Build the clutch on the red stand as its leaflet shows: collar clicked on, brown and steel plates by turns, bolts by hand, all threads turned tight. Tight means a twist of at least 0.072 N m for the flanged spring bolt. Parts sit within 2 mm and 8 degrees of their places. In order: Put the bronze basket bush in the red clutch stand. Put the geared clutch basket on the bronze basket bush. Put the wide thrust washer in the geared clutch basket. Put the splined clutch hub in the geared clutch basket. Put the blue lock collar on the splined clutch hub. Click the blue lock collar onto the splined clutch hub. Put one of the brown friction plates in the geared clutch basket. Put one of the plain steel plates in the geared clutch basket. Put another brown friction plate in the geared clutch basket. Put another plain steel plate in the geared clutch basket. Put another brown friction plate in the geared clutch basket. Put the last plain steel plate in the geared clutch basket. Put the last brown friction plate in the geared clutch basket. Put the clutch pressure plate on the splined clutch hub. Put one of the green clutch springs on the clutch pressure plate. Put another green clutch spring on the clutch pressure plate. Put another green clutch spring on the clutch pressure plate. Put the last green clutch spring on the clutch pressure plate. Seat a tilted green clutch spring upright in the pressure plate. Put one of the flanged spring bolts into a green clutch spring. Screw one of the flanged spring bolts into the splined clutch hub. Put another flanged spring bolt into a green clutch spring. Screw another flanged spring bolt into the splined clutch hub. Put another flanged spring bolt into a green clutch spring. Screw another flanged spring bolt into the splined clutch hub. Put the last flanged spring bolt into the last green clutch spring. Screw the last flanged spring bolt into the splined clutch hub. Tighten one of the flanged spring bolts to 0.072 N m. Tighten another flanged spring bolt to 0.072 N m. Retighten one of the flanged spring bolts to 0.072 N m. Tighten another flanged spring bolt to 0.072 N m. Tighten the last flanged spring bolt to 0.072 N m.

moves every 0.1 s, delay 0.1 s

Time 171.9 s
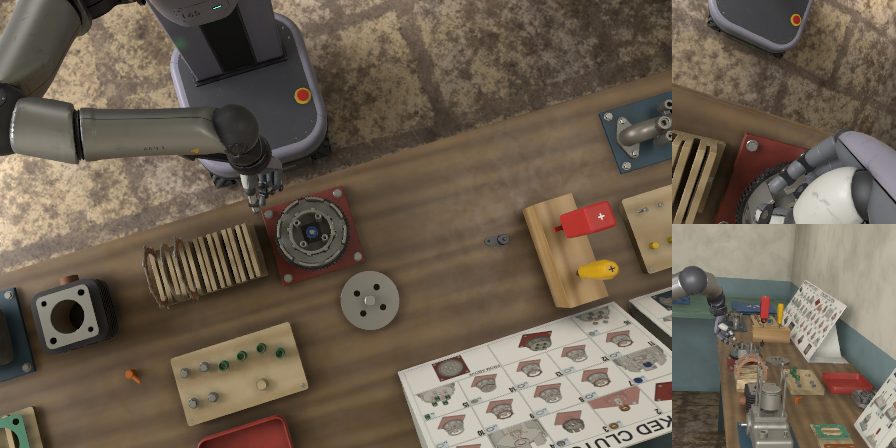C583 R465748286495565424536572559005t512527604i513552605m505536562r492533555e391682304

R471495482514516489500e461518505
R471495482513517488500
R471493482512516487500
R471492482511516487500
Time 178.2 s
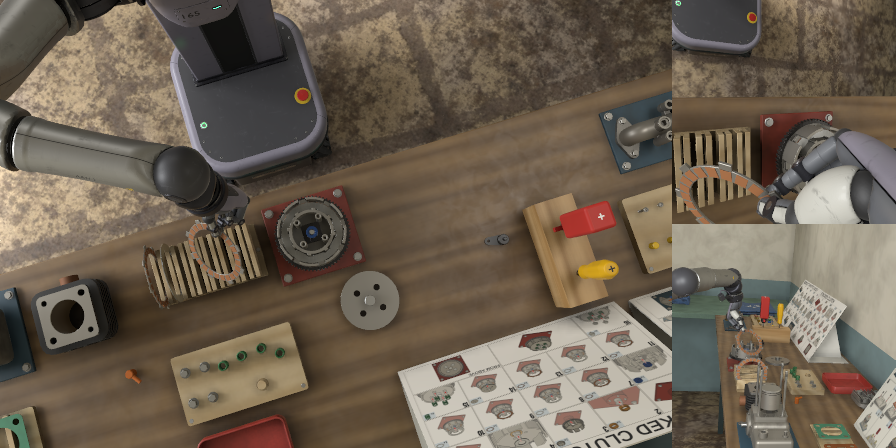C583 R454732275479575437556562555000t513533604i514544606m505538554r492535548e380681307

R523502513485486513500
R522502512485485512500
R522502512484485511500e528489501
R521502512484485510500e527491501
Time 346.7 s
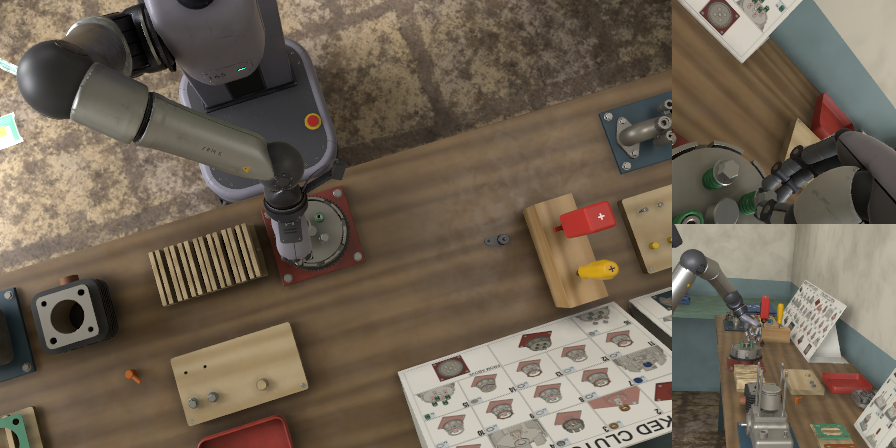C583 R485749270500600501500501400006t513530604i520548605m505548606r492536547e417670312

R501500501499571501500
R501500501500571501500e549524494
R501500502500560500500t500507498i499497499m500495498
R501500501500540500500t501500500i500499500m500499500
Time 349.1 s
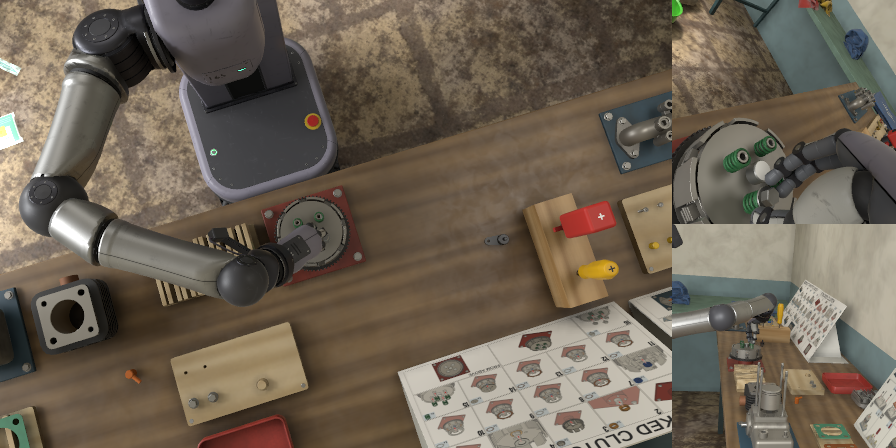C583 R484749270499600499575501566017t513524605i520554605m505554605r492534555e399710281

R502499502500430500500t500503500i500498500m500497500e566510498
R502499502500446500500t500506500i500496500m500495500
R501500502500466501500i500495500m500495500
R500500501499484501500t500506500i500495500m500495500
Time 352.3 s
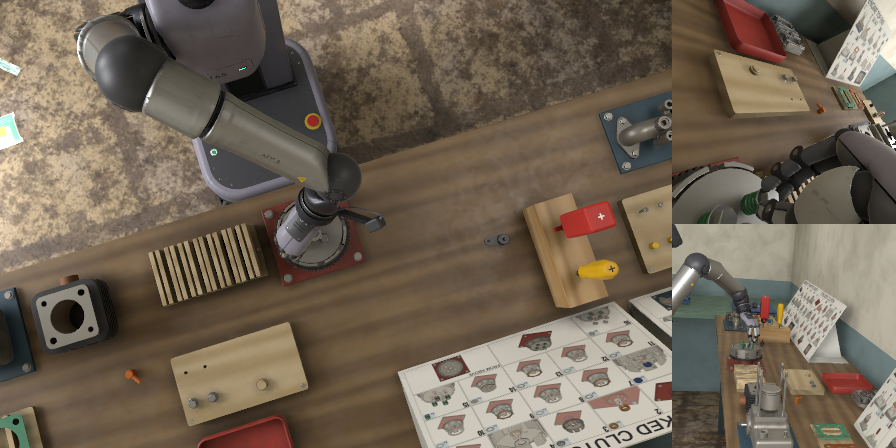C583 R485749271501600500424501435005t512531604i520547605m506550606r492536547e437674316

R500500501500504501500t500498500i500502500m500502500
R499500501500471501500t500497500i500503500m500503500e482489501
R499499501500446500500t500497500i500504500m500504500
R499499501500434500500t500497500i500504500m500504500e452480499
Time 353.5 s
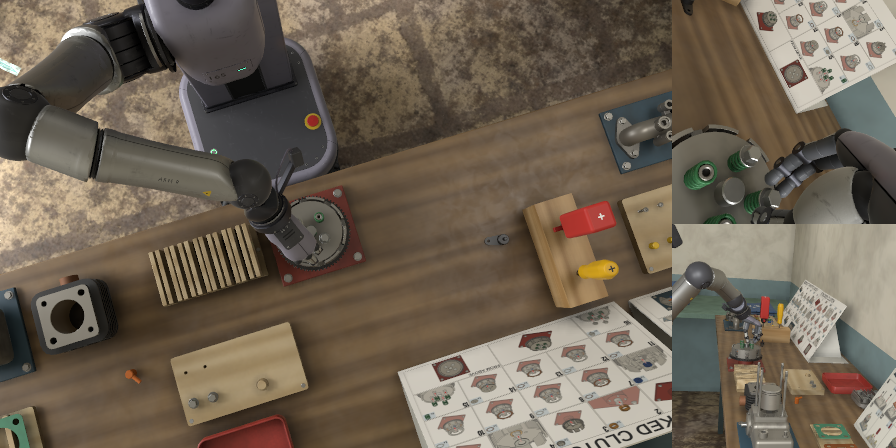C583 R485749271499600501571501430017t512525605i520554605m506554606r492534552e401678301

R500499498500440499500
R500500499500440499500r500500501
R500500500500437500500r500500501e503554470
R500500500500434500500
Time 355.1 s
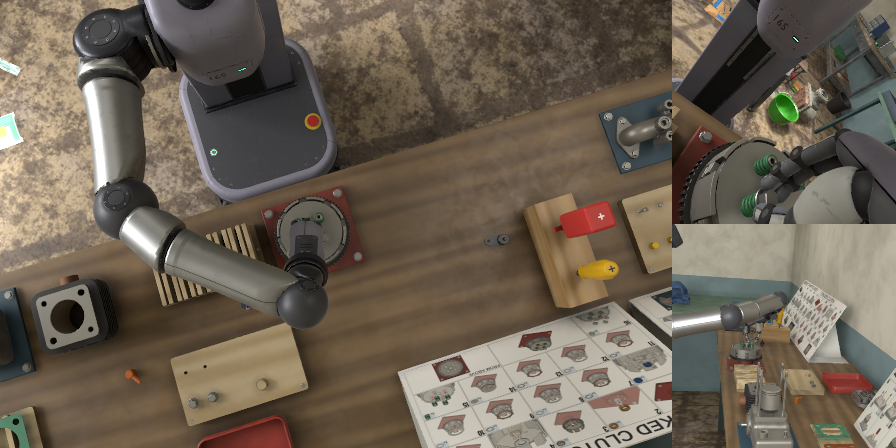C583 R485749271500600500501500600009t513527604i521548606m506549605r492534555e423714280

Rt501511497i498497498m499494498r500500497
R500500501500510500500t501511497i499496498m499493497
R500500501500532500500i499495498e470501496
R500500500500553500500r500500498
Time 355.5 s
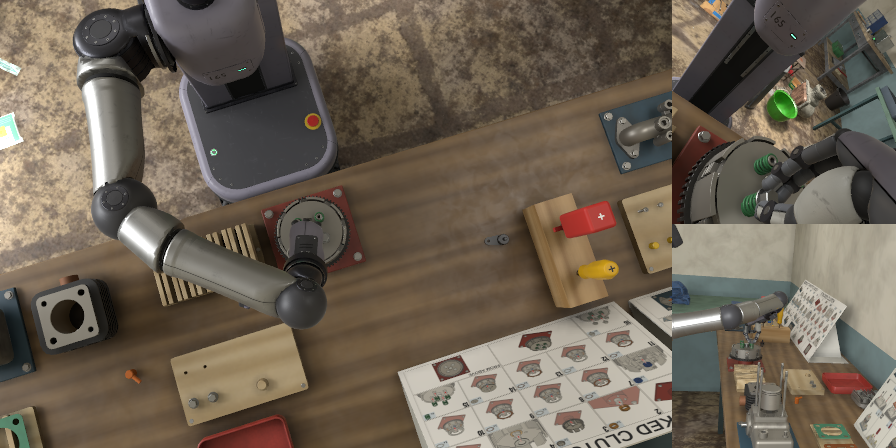C583 R485749271500600500507500600006t513529604i520548605m505549606r492534553e422714280

R500500500500565500500t501511496m500493497r500500498
R500499501500570500500t501512496i499495498r500500498e438490506
R500499501500571499500t501514496i499494498m500492497r500500498
R500499501500570499500r500500498
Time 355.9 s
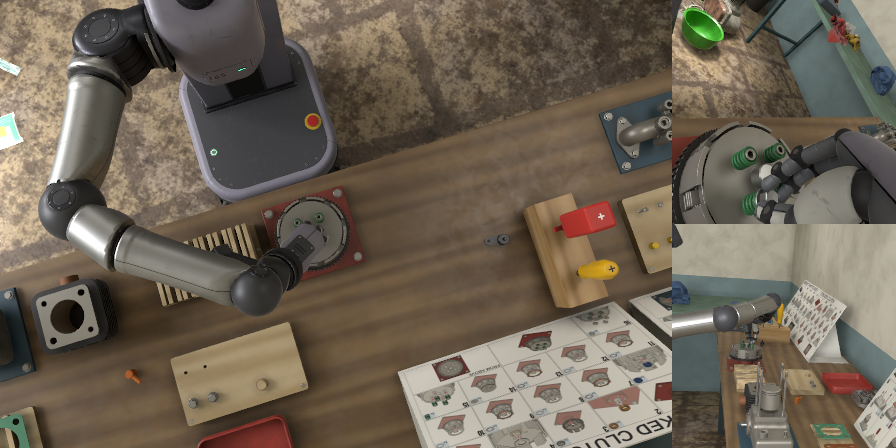C583 R485750270498600499574502568006t513529604i520548605m505549605r492534551e405712279

R500500501500569498500t501514495r500500498
R500500502500567498500i498494498r500501498e477457526
R501500502500564498500t501514495e494445532
R501500502501562499500
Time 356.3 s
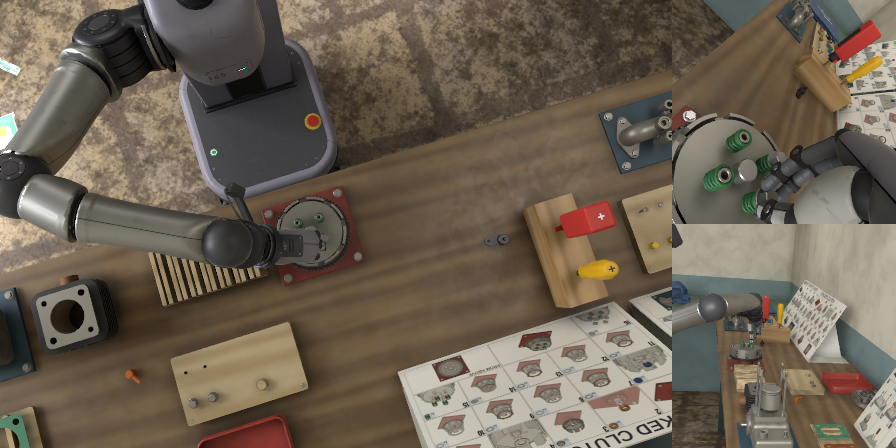C583 R485750270499600499600501493006t513530604i520548605m505549606r492534548e391701286

R501500502500561499500
R500500501500562500500m500492496r500501499
R500500501500564500500e552452543
R500500500500567500500
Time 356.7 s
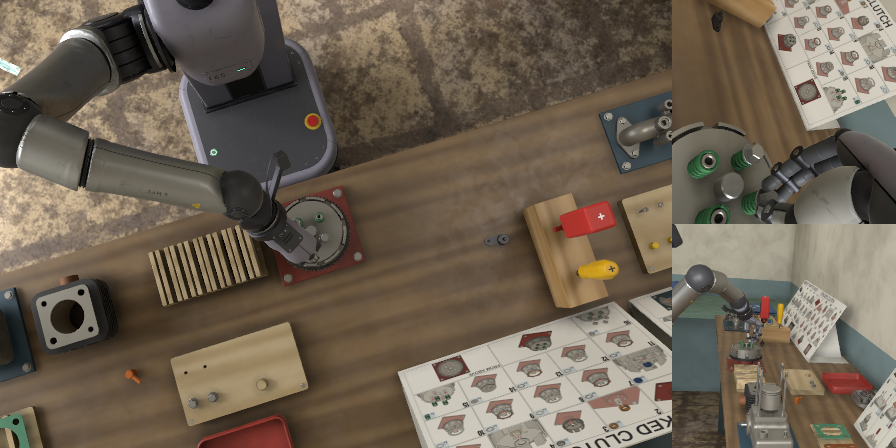C583 R485749271500600501569501428006t512530604i520548605m505549606r492535547e398680300

R500500500499569500500e564478533
R501500500498571501500
R501500500499571501500e565500520
R501500500499571501500
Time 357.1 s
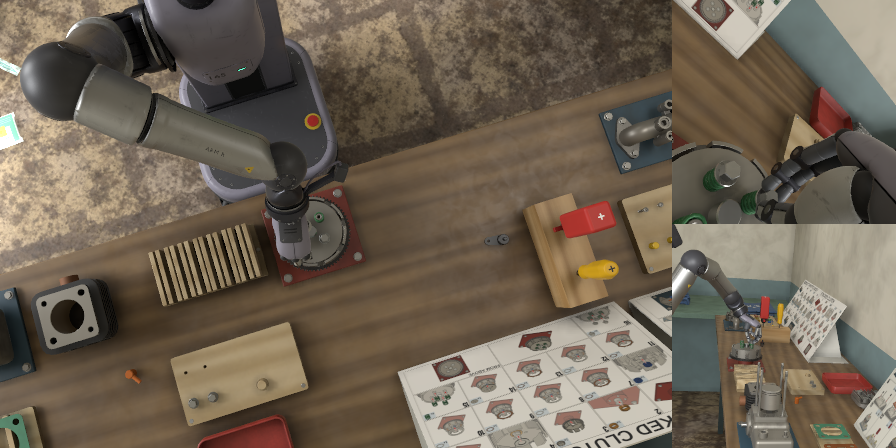C583 R485750270500600501495501400006t512530604i520548605m505549606r492536547e418670312

R500500501499571501500e556517504
R500500501499570501500t502513496i499495498m499492497
R501500502500556501500t501506498i500498499m500496498
R501500501500535500500t500499500i500501500m500501500
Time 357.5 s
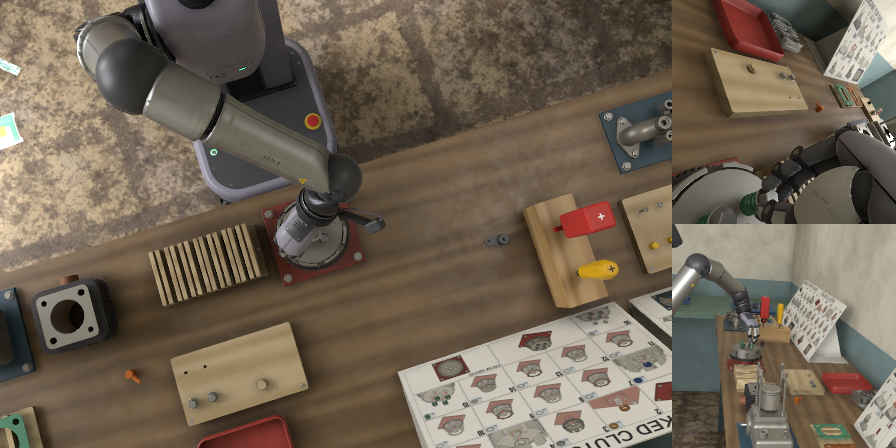C583 R485750270501600500423501436006t512530605i520548605m505549606r492536547e437675315

R500500501500501500500t500498500i500502500m501502500e501501499
R500500500500468500500t500497500i500503500m500503500e480488503
R500500501500444500500t500496500i500504500m500505500
R500499501500433500500t500496500e453479502
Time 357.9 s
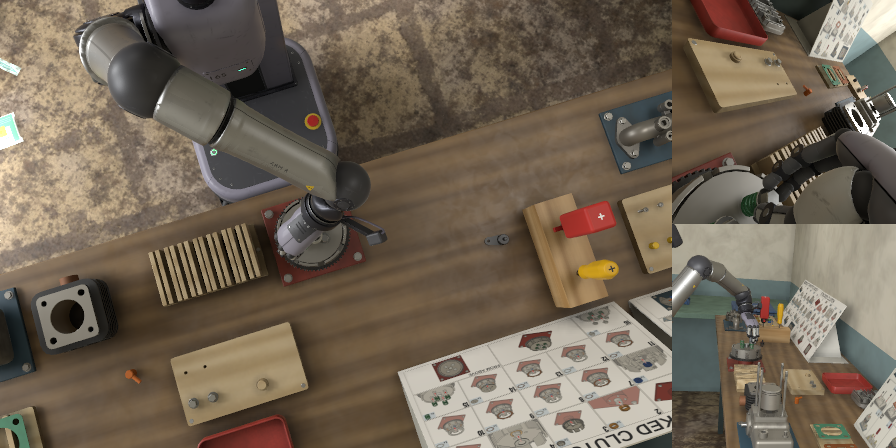C583 R485750270501600500425501434011t512527605i520550605m505551606r492536547e440676315

R500499502499430500500m500503500
R500499501499430500500e440491488
R501499502500430500500i500501500r500499504
R501499502500430500500t500501500
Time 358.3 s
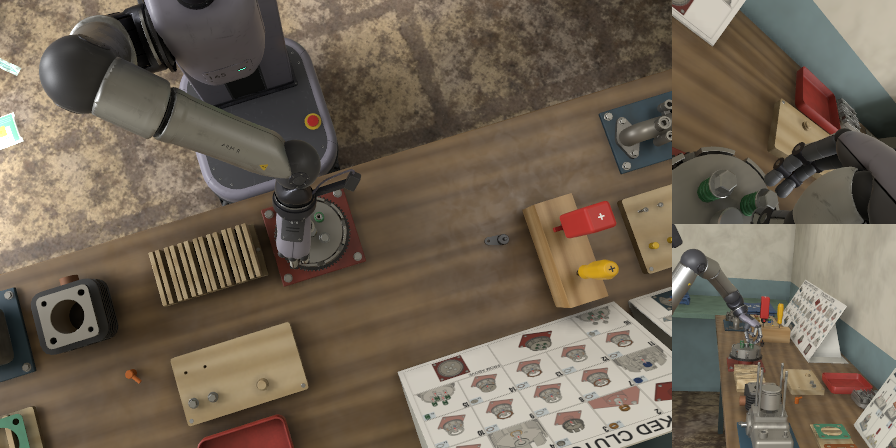C583 R485750270500600500498500400017t512524605i520553605m505555606r492536547e423670314

R500500501500432500500m500499500r500500505e436523466
R500500501500435499500r500499505e438538459
R500500500500438499500e445550456
R500499498499440499500r500499503
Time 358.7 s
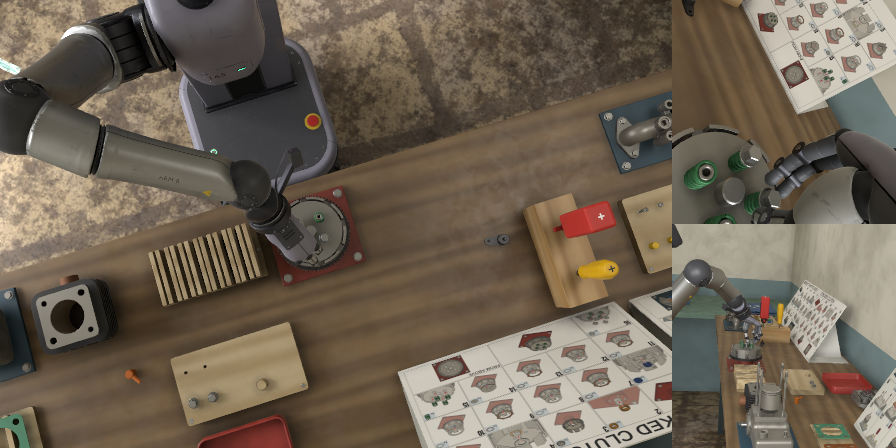C583 R485750271499600501571501430017t512525605i520554605m505554606r492534553e402676303

R500499498499441500500
R500500499499440500500
R500500500500438500500e500557468
R500500500500435499500
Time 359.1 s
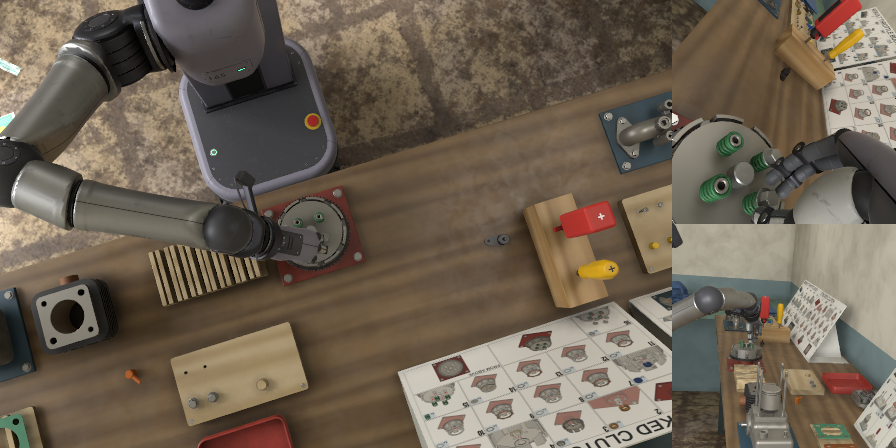C583 R485750271499600500600501492016t512525605i520554605m505554606r492534555e391695289

R500500500500432499500
R501500501500430499500
R502499502500429500500
R502499502500429500500e562516492
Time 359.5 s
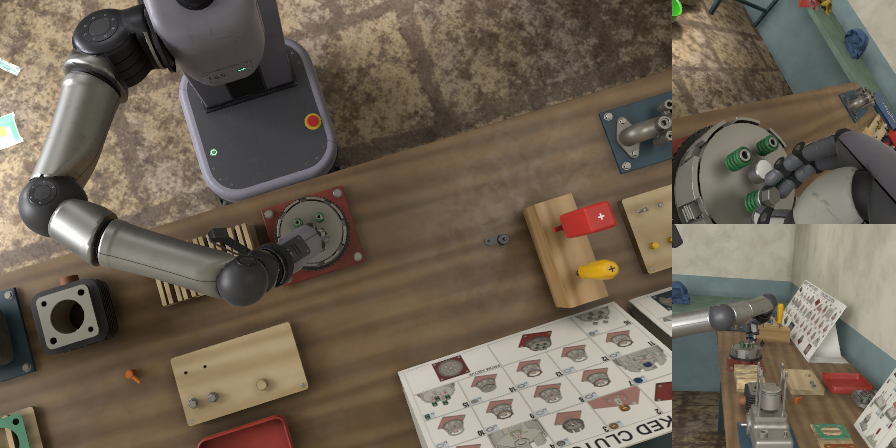C583 R484750270499600499575501566016t512525605i520554605m505554606r492534555e399710281

R501499502500430500500t500503500i500498500m500497500
R501500501500445500500t500505500i500495500m500494500
R501499501500466501500t500505500
R501499501499484501500t500505500i500495500m500494500
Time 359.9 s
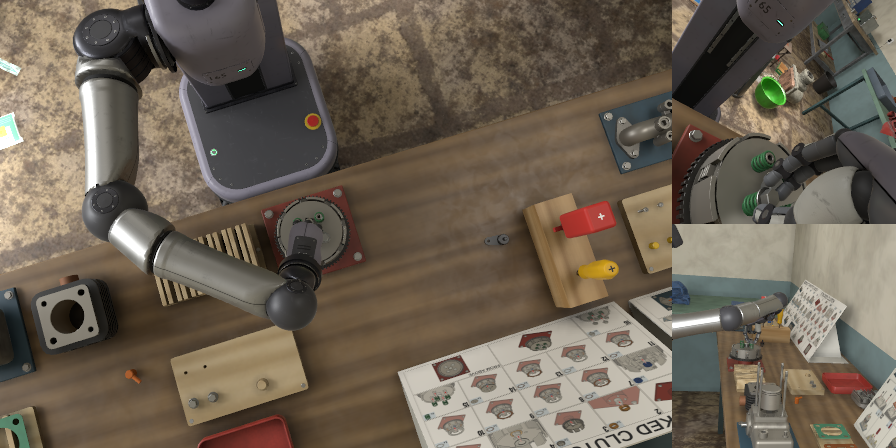C583 R485750270501600501510499600011t512528605i520551605m505551606r492534555e419714279

Rt500500499i500495500m500499499
R500500501t500500499i500494500
Rt501506498i499498499m500496498
Rt501512497i498497498m500494498r500500498
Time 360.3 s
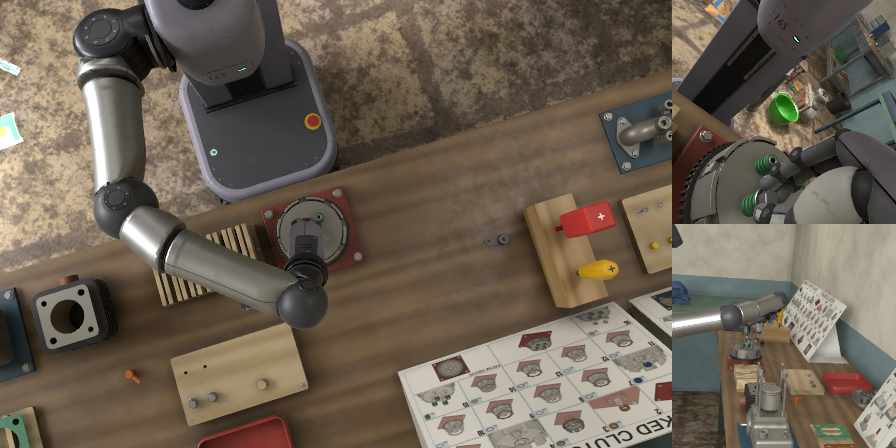C583 R485750271500600500501500600008t512527604i521547606m505549605r492534555e423714280

Rt502514497m500493498
R500500500500509500500i499496498r500500497
R500500500500530500500
R500500501500551500500t501513496i499494498m499492496r500500498e452497497
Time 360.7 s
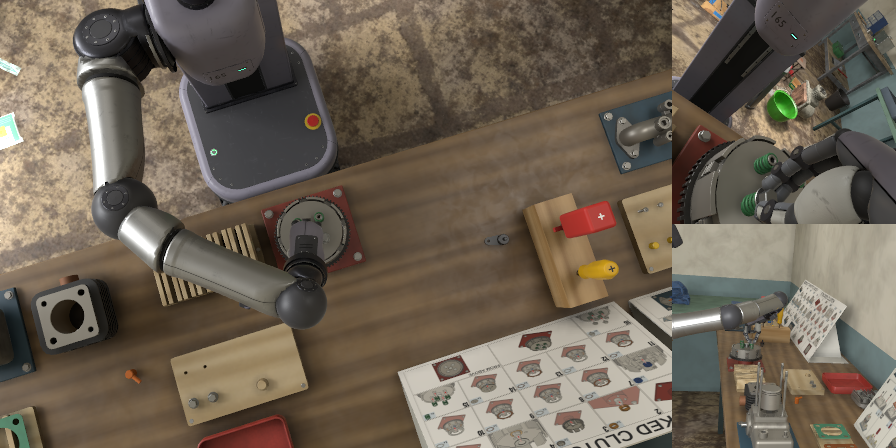C583 R485750270500600500507500600006t513529605i520548605m506549606r492534553e422714280

R499500501500564500500t501514495m499491496r500500498
R500500501500569500500t501515495i498493498r500500498
R500500501501571500500t502515494r500500498e442484511
R500500501501571499500r500500498
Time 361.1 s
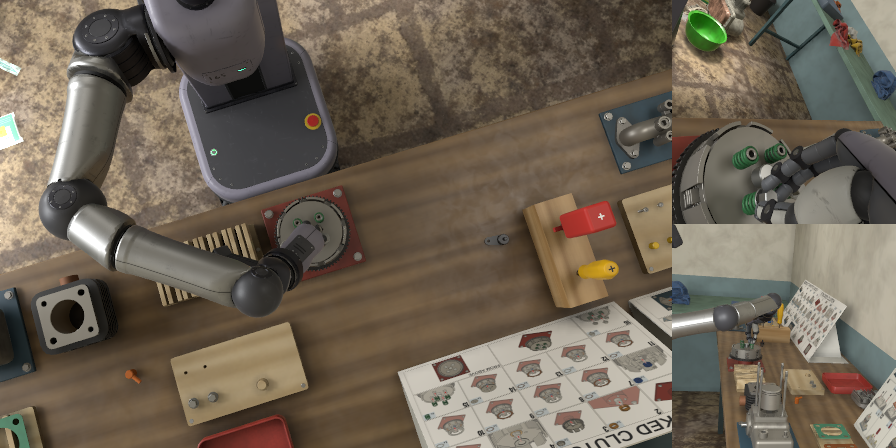C583 R485750270499600499572502570006t512530605i520548605m506549606r492534551e405711280

R500500501500569499500
R500500502500567499500r500501498e476457527
R501500502500564498500
R501500502500561498500e511437539
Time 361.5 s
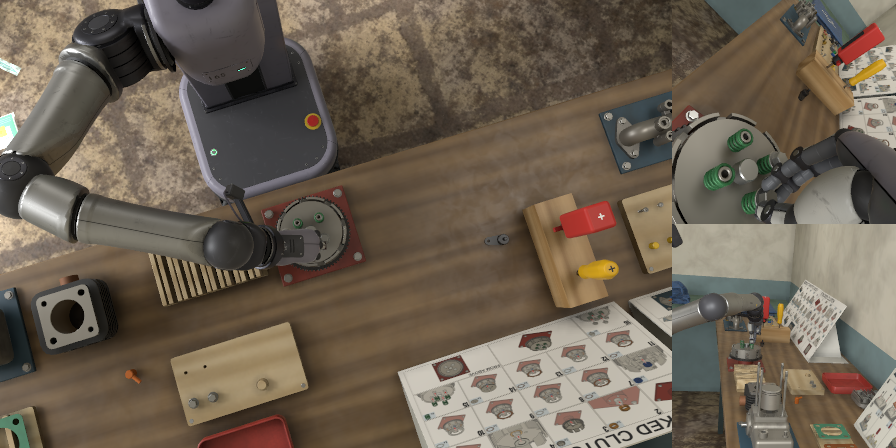C583 R485750270498600500600502495006t512529605i520548605m506549606r492535548e391701286

R500500502500560499500
R500500502500560500500r500501499
R500500501500563500500e554449548
R500501501500566500500
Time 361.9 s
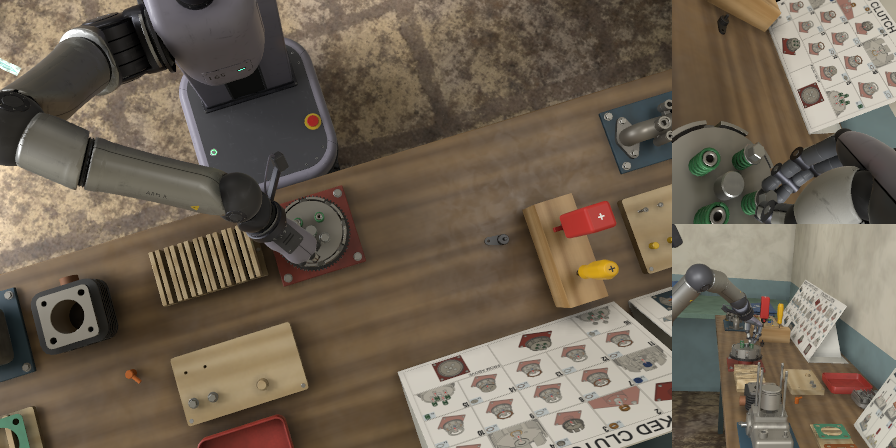C583 R485750271499600501572501431006t512529604i519548605m506549606r492535547e398679300

R500501501499569500500
R501501501499571500500e567488531
R501500501499571500500
R501500501499571500500e561510512
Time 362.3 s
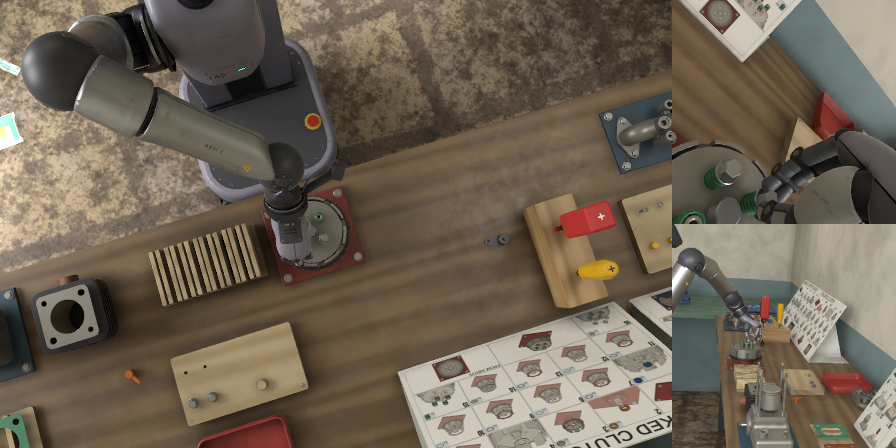C583 R484750270500600501499501400006t512529604i519548605m506548606r492536547e419669314

R501500501500571501500e553519499
R501500501500571501500e543528484
R501500501500560501500t501508498i500497499m499495498
R501500501500540501500t501500500i500499500m500499500e520520486
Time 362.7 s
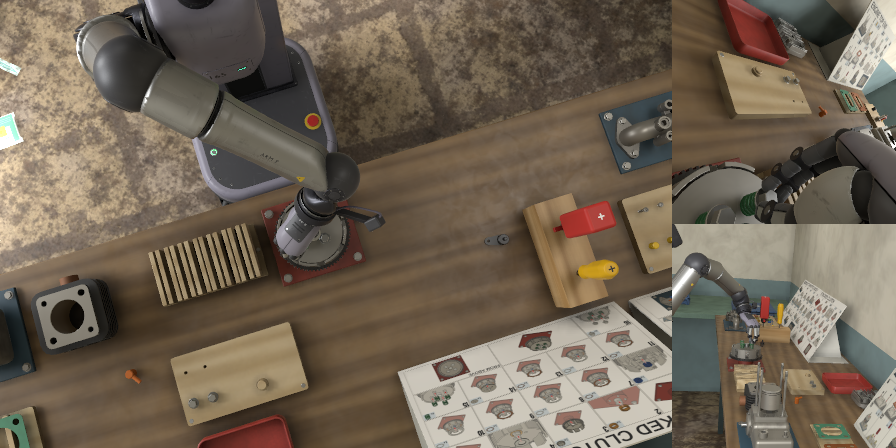C583 R485750270501600500425501433006t512529604i519548605m506548606r492536547e437674316

R501500502500508500500t500498500i500502500m500502500
R500501501500474500500t500497500i499503500m500503500
R500501501500448500500t500496500i500504500m500505500e467481504
R500500501500435500500t500496500i500505500m500506500r500499502
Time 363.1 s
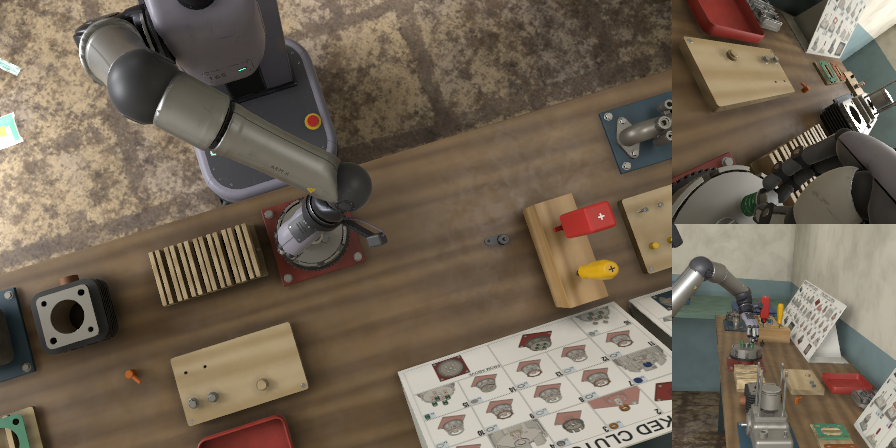C583 R485750270500600500423501436011t512527605i519550606m505550606r492536547e440677313

R500499501500430500500t500496500r500499504e446483496
R500499501500430500500t501498500i500502500m500502500r500499504
R500499502500430500500t501501500r500499505e436500482
R501499502500430500500m500499500r500499505
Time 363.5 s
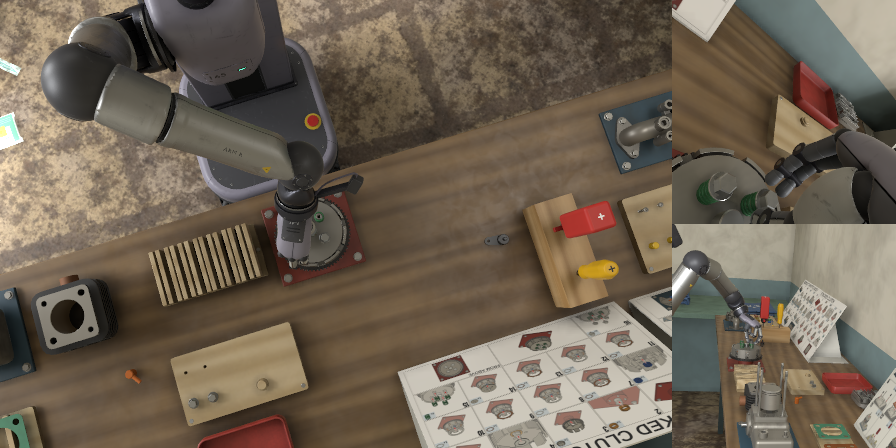C583 R485750270500600501494501400019t512523605i520554606m505555606r492535551e423671312

R500499502500431499500
R500500501499433499500e439534465
R500500500499436499500e445549459
R500500499499439499500
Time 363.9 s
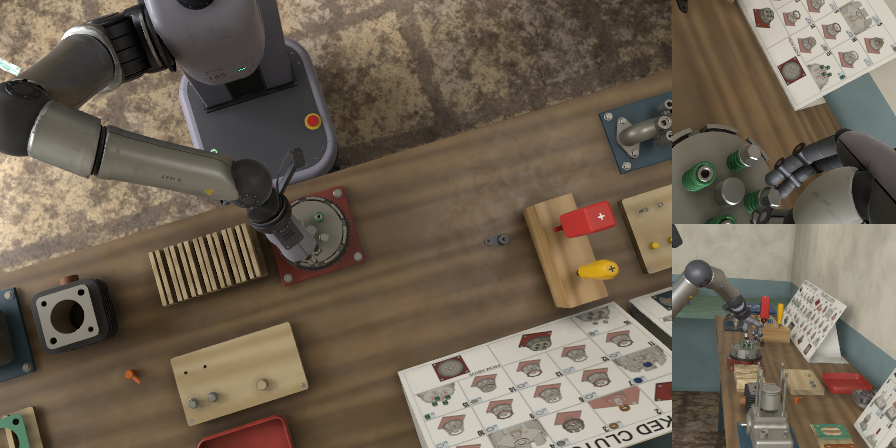C583 R485750271499600501569501428017t513525605i520554606m505554606r492534555e402677302

R500499498500441500500
R500499498500440500500
R500500499500438500500e500555469
R500500500500435499500
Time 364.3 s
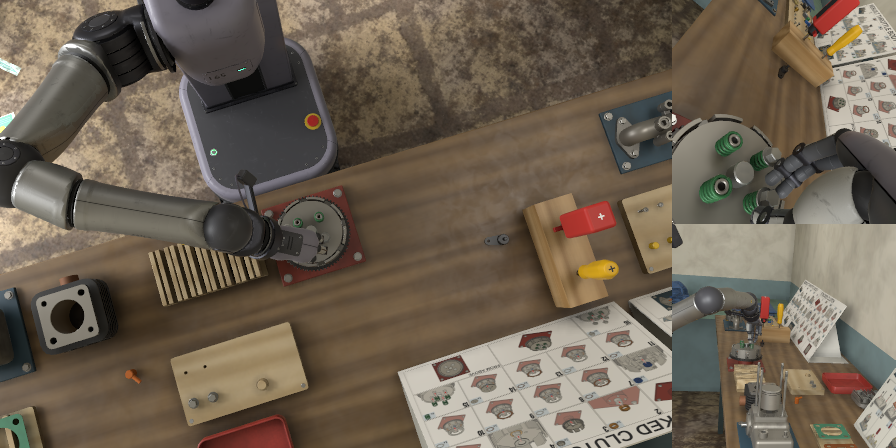C583 R485750271499600500600501490017t513525605i520554606m505554606r492534555e390695289

R500500501500432499500
R501500501500430499500e544531480
R502500502500429500500
R502500501500429500500
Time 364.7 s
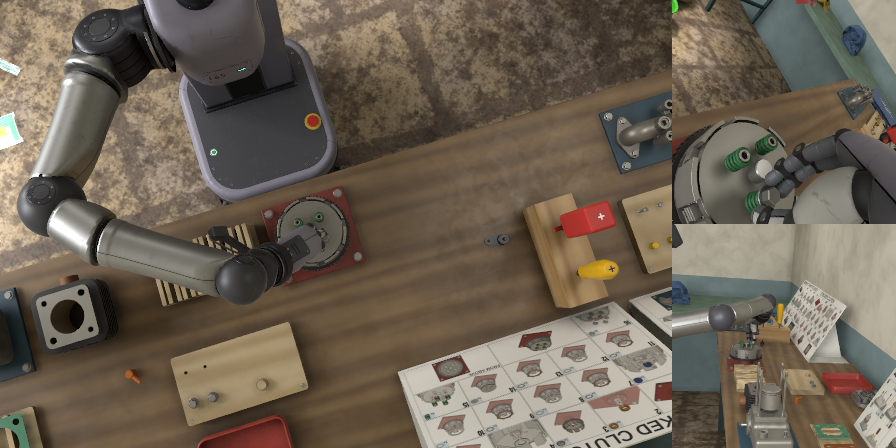C583 R484750270499600499576501565017t513525605i520554606m505554606r492534555e398710281

R502499502500429500500t500502500i500497500m500497500
R501499502500443500500t500506500i500494500m500494500
R501499502500464501500i500494500
R500499501499483501500t500506500i500493500m500494500e516503502
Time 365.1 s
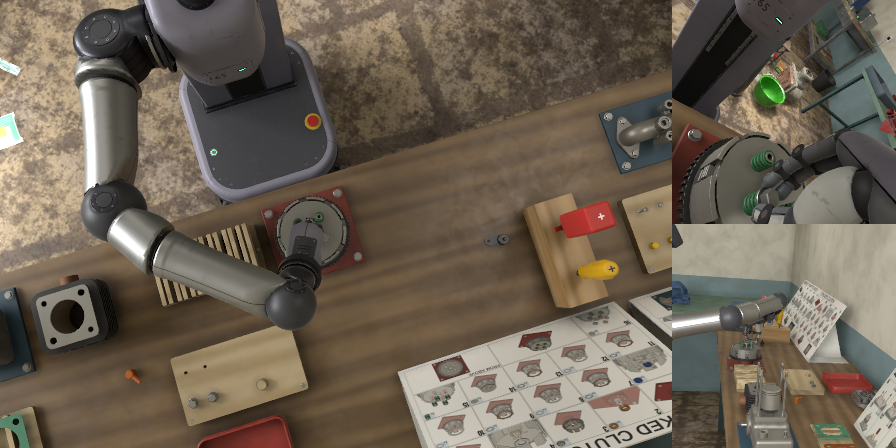C583 R485750270501600500511499599011t513527605i520551606m505551606r492534555e418714279

Rt500503499i500498499m500498499
R500500501t500508497i499496498m500496498
Rt500510497r500500498
Rt501512496i499494498m500494497
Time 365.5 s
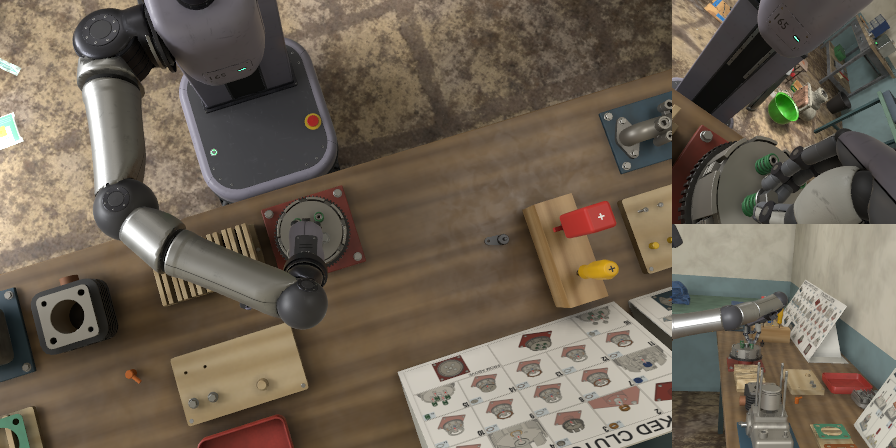C583 R485750271500600500501500600007t513528605i520548605m505549606r492534555e423715280

Rt501512496r500500497
R500500501500507500500t501513496i499494498m499493497
R500500501500527500500t501514495i499493498m499492497r500500498
R500500500500549500500t501515495r500500498
R500500500500564500500t502516495r500500498e443494499
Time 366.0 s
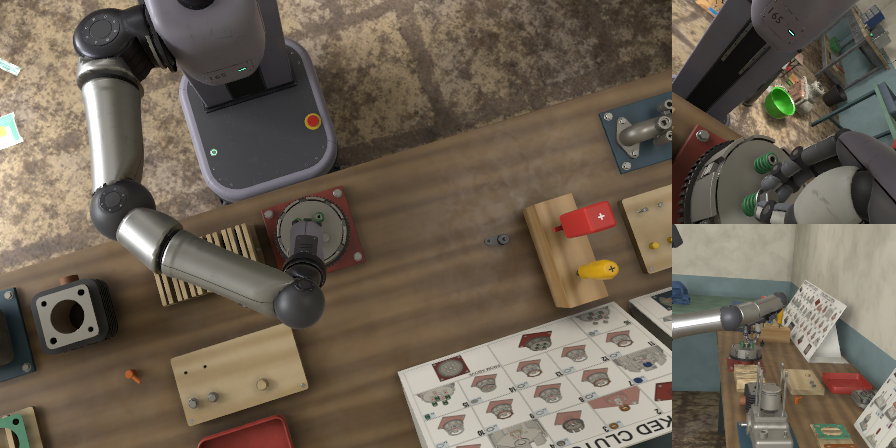C583 R485750271500600500511500599006t513529605i520548605m505548605r492534552e420714279

R500500500500569500500
R500500501500570500500i498493497m500492496r500500498
R500500501501570499500
R500500501501569498500e460469521
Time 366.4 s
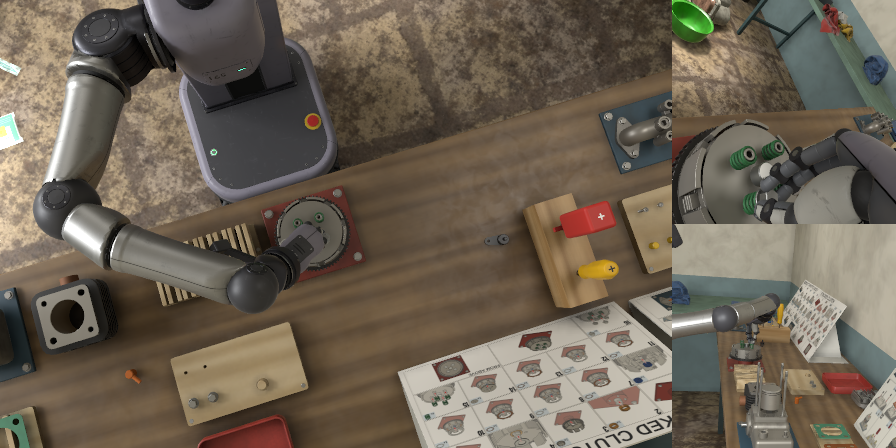C583 R485750270499600499578502563005t513530605i520547605m505549606r492534550e401710280

R500500501500568498500t501515494r500501499
R501500502500564499500
R501500502500561499500
R501500502500560499500r500501499
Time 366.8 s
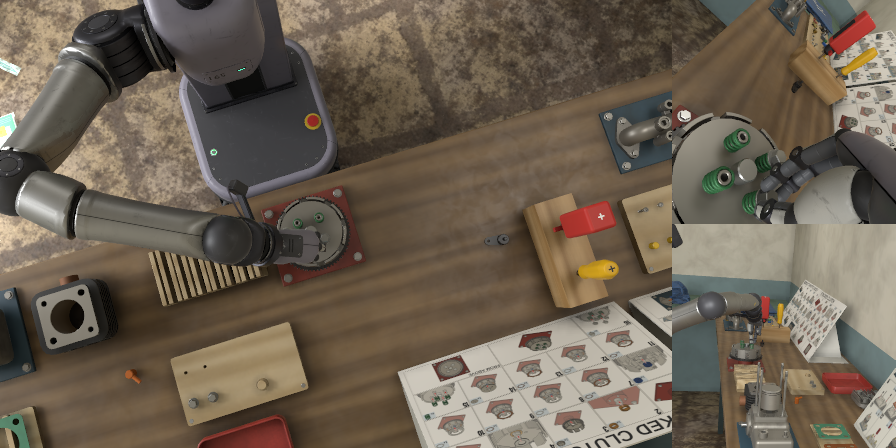C583 R485750270499600500599501487005t513530605i520547605m505548606r492535548e390697288

R500500501500560499500e539441544
R500500501500562500500
R500500501500566500500e559461541
R500500500499569500500
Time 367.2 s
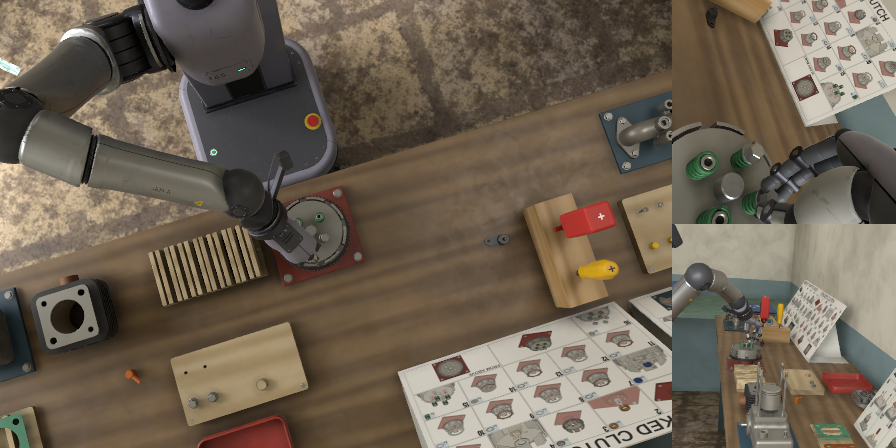C583 R485750271500600501567501426005t513529605i520547605m505549605r492536547e401677303

R500501500499571500500e566486530
R500500500499571501500
R501500501499571501500e562508514
R501500501499571501500
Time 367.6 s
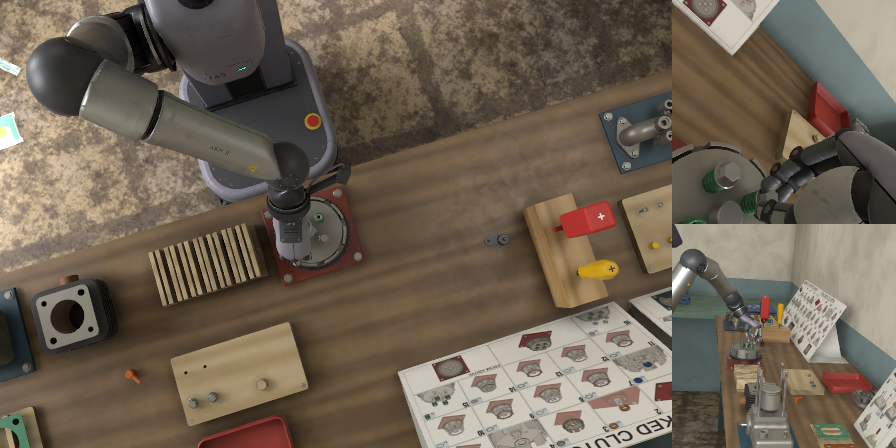C583 R484750270501600501491501400005t513530604i520547605m505549605r492536547e422670314

R501500501499571500500e550524495
R501500502500560500500t501514495i498494498m499493497
R501500502500538501500t501507497i499500499m500498498r500499503
Rt500497499i500506500m500504499r500498506
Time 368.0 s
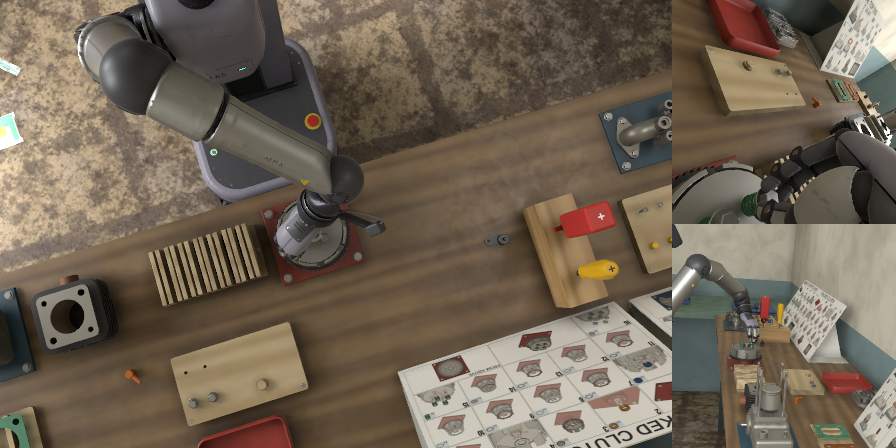C583 R485750270501600500421501438005t512530604i520547605m505549606r492536547e440676315

Rt501494500i500509500m501507500r500499507
Rt501493500i500508500m500507500
Rr500500503
Ri500502500m500501500
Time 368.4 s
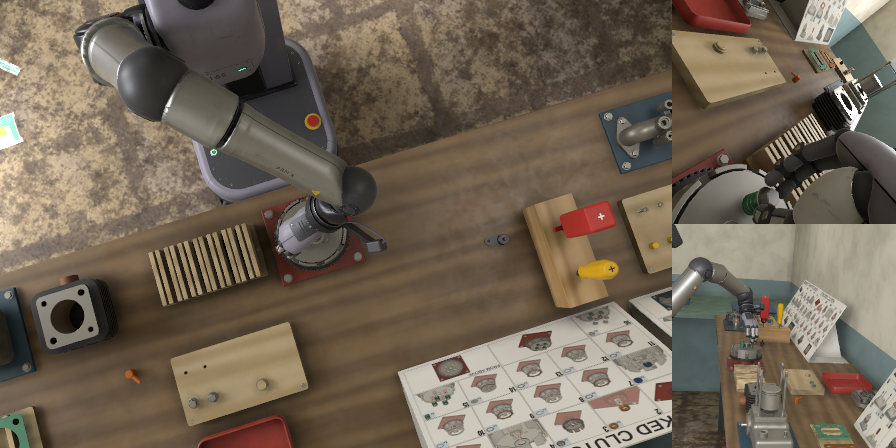C583 R485750271500600500413500451017t513525604i520554605m505555605r492534554e443678314

Rt500500501
R500494500i500499500
R500483500t500501500
R500477500500491499500e488491503
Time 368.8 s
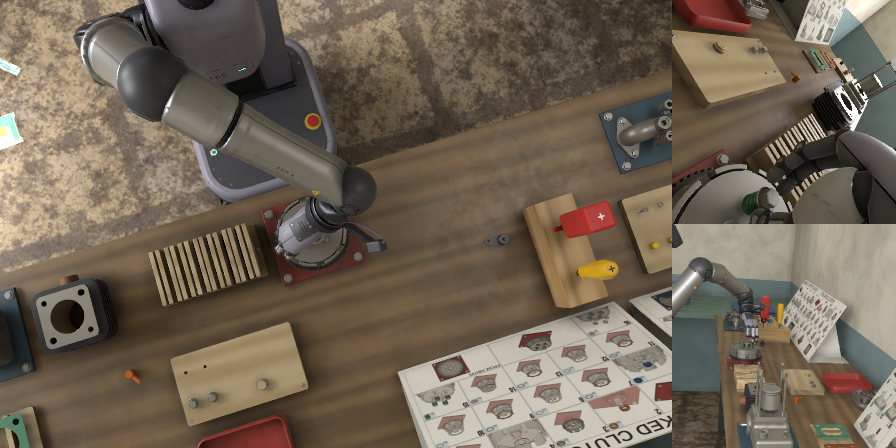C583 R485750271500600500413500451021t513523605i520556605m505556605r492534555e443678314

R500482500500472499500e476484504
R500491501500455500500e466481503
R499497501500444500500e458481502
R500499501500441500500
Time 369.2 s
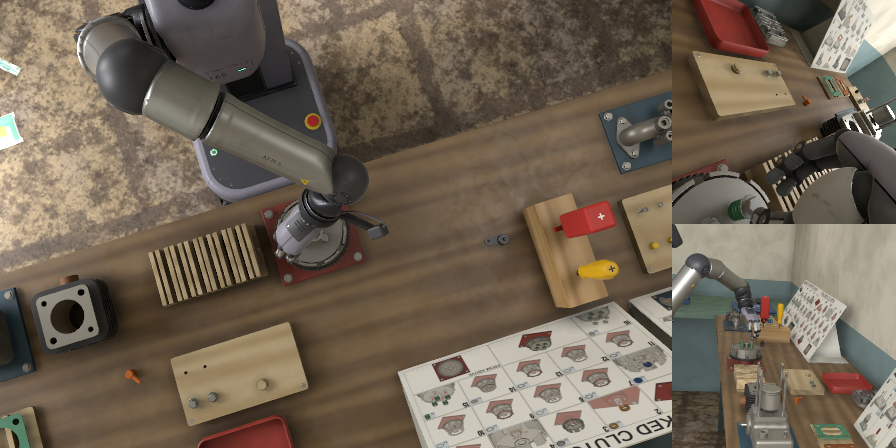C583 R485744270500600500429501430019t513523604i520555605m505556605r492534555e436674315

R500499501500440500500e448490493
R501499501500440500500
R500500501500440500500e443505480
R500500501500440500500
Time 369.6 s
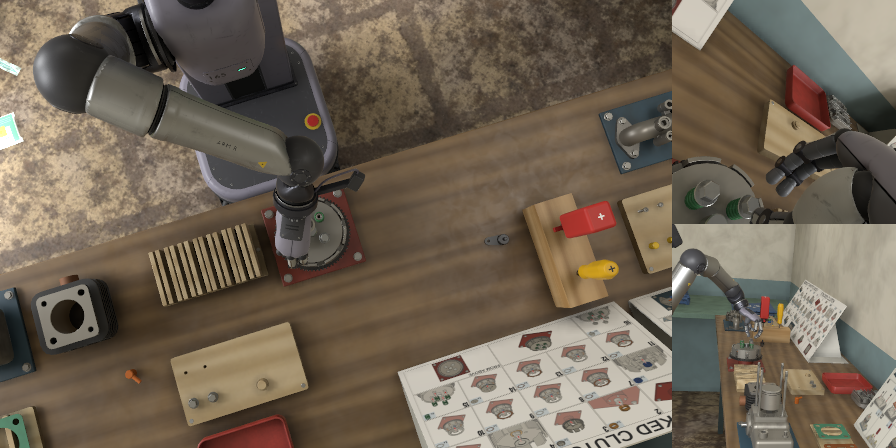C583 R485744270500600501492501400019t513523604i520555605m505556605r492534555e419670313

R500500501500440500500
R500499501499449499500e453526472
R500499500499468499500
hold
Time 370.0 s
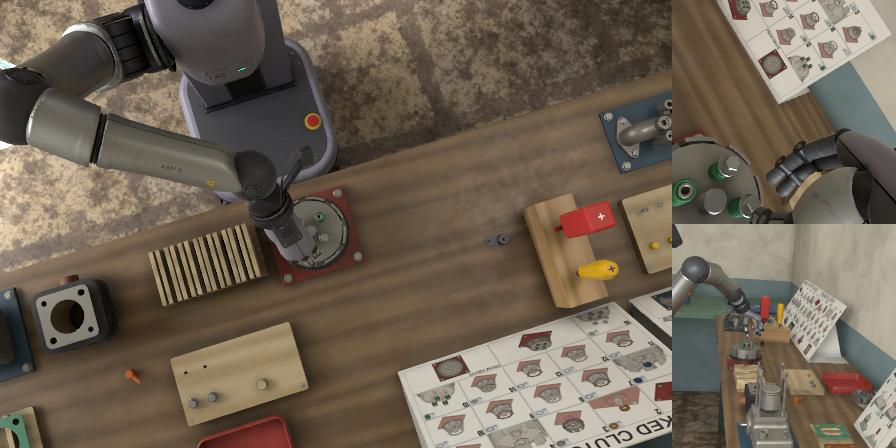C583 R485744271499600501558501418019t513523604i520555605m505556605r492534555e401675304

hold
hold
hold
R489505482500499500500
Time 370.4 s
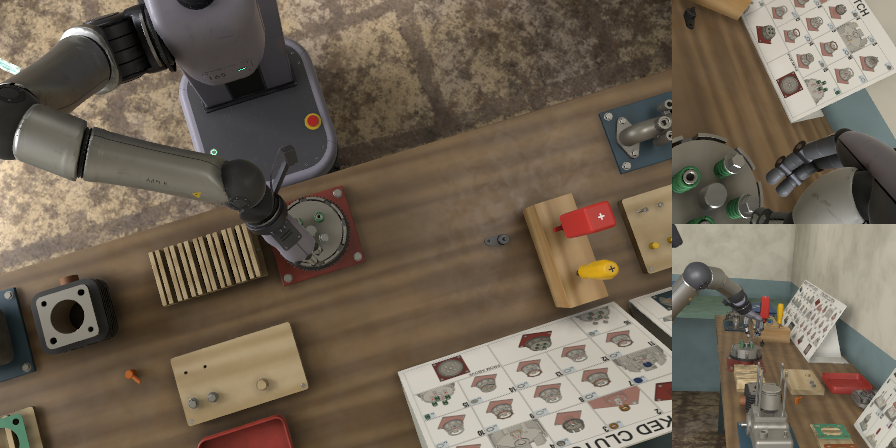C583 R485744271500600500567500426019t513523604i520555605m505556605r492534555e398678302

R477510464
R468514450500498500500
R465515446500498500500
R466515446500498500500e478529483
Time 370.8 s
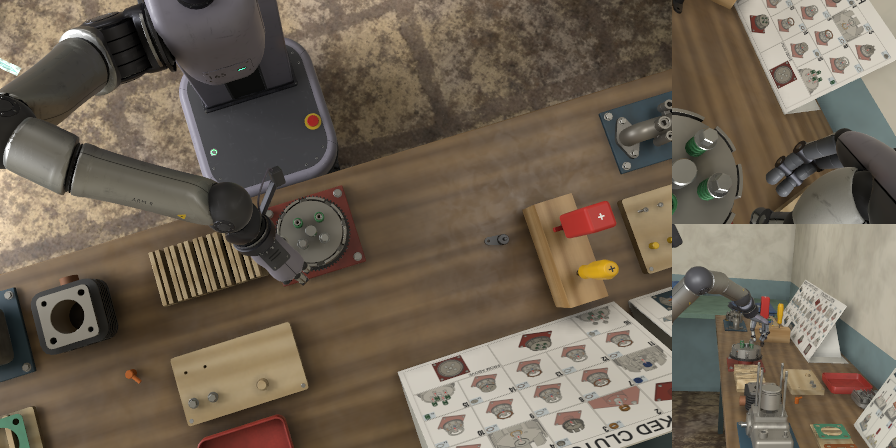C583 R479746261500600500568500427019t513523604i520555605m505556605r492534555e393682299

R466514447500498501500e480530484
R466514447
R465513446500498500500
R466512446499498500500
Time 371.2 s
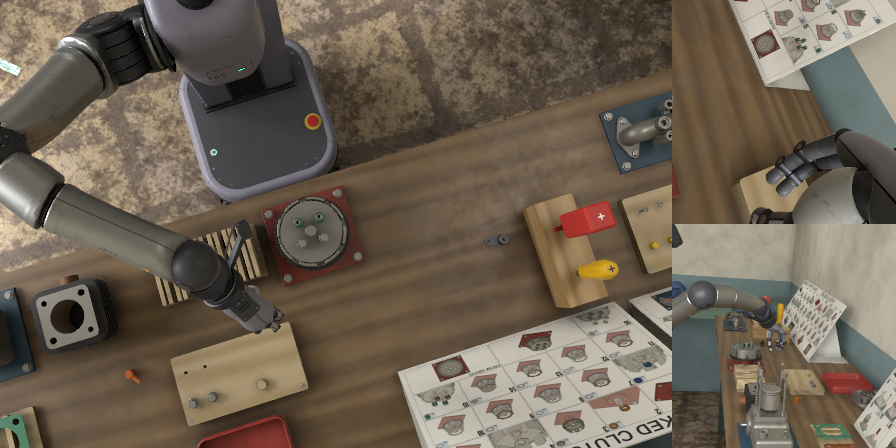C583 R467752242500600501570501429019t513523604i520555605m505556605r492534555e386692293

R466512446499498500500
R466513447499498500500
R466514447499498500500
R466516447499498500500
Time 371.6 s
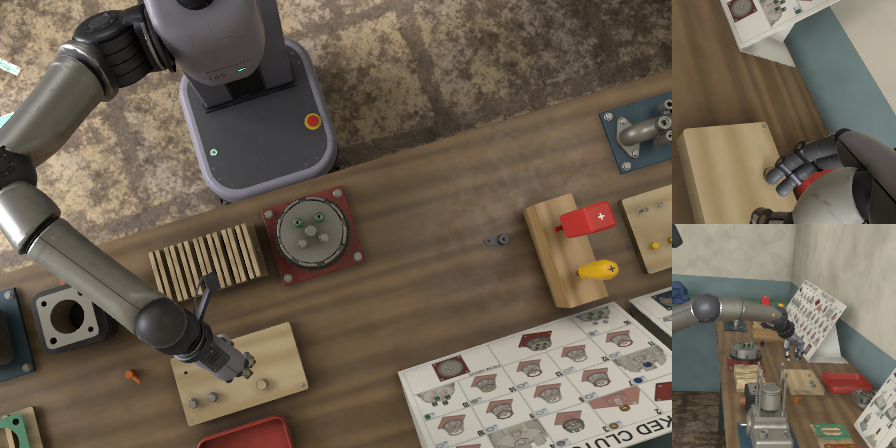C583 R456756223500600501572500431019t513523604i520555605m505556605r492534555e384702288

R468516450499498501500
R478512466
R489506483
hold
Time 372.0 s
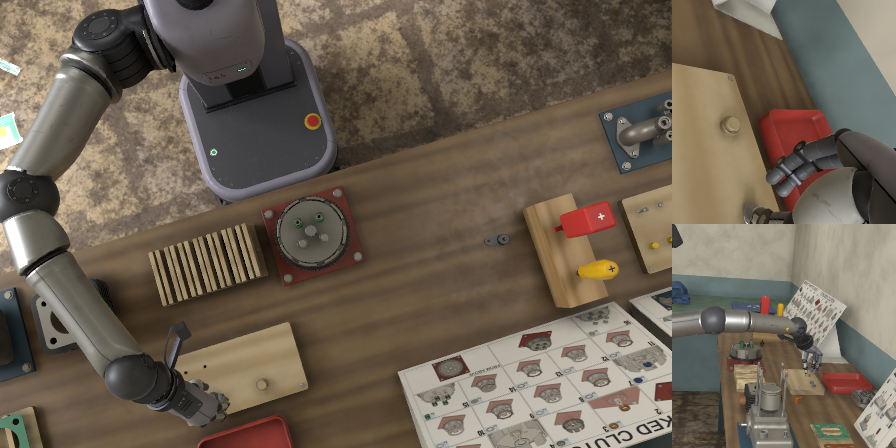C583 R445762206500600501574501432019t513523604i520555605m505556605r492534555e388711283

hold
hold
hold
R501509500
R501518500
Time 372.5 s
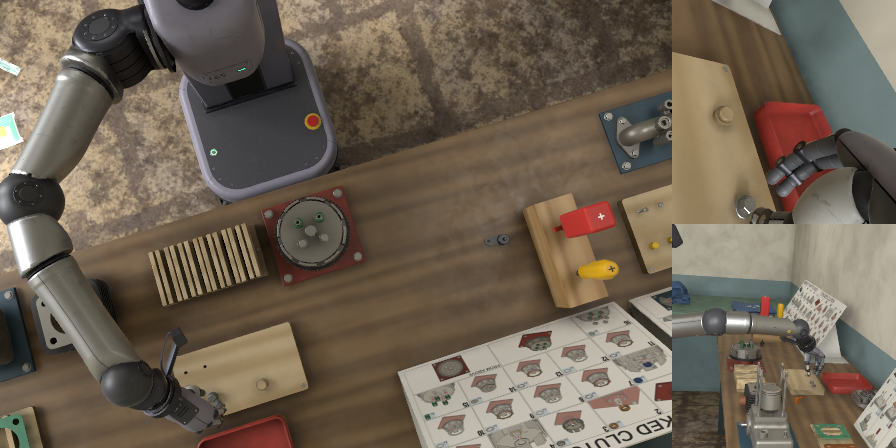C583 R444762204500600500574500432019t513523604i520555605m505556605r492534555e389712282

R500522500e498514497
R500518500e498512498
R500510500500500499500
R501504501
